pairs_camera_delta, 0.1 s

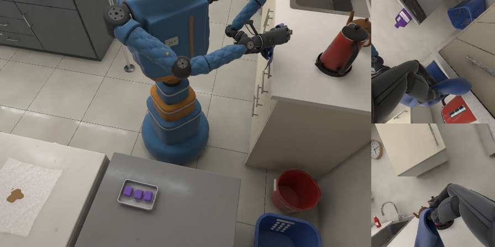R 447 -430 1103, 54 -50 68, 82 14 -56, 0, tips 17 37 125, 24 51 125, 6 52 125, -13 48 121. L 435 -420 1364, 97 17 -15, 22 -83 51, 4, tips 17 -31 125, 24 -51 125, 6 -52 126, -13 -48 121. Camera 1888, -1 -53 -85

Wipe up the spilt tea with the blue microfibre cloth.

R: position x=+0 y=+0 z=+0 grip=+1 thumb thumb_x=+3 thumb_y=+25 thumb_z=-9 index index_x=-1 index_y=-12 index_z=-5 middle middle_x=+0 middle_y=-7 middle_z=-4 ring ring_x=+0 ring_y=+0 ring_z=+0 | L: position x=+0 y=+0 z=+0 rotation rx=+0.0 ry=+0.0 rz=-0.1 grip=-4 thumb thumb_x=+2 thumb_y=-25 thumb_z=-9 index index_x=-1 index_y=+13 index_z=-5 middle middle_x=+0 middle_y=+7 middle_z=-4 ring ring_x=+0 ring_y=+0 ring_z=-1
